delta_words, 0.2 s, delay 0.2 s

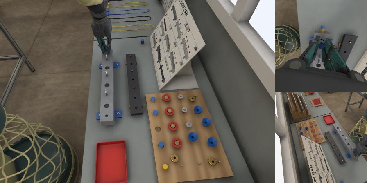R -175 579 722, 0 100 0, 100 0 -9, 15. Camera 668, -2 80 60, 100 3 0

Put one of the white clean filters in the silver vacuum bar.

R right 1 down 11 close 15
